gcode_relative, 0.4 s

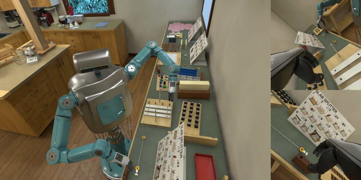R 455 -133 963, 1 0 -100, 80 60 1, 38, tips 15 20 125, 21 73 126, 4 74 125. L 298 415 1070, 0 -1 -100, -69 73 -1, 33, tips 15 -23 124, 21 -71 125, 4 -70 125. Base. Camera 884 -272 1893, -65 42 -63, 60 79 -9

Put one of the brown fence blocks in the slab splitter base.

T1 G91 G1 X-2.1 Y0.5 Z-20.0 A0.1 B0.5 C0.0 S38.3
T2 G91 G1 X0.0 Y0.0 Z0.0 A0.0 B0.0 C0.0 S33.1
